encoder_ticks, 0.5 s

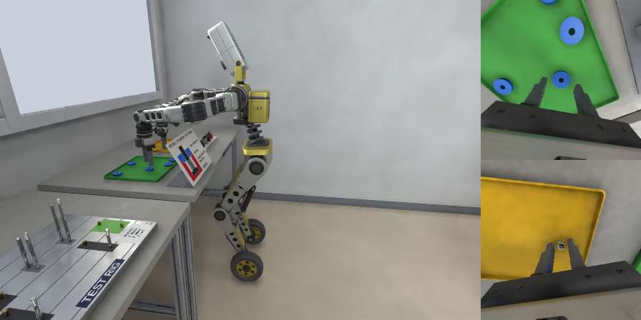R joints 85 -6 -101 58 -89 79 -134, 484 72 24, 0 0 -100, -31 95 0, 26. L joints 83 74 -92 99 -93 82 -110, 415 400 49, 0 0 -100, -70 71 0, 52. Torso joints 380. Base. Camera -151 1414 449, 12 -93 -34, -99 -13 0
3020,1985,904,2711,1041,2947,528,26,2994,2893,999,3176,987,2976,795,52,380,0,0,2048

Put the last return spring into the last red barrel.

3020,1984,904,2710,1041,2947,527,17,2994,2893,999,3176,987,2976,795,52,380,0,0,2048
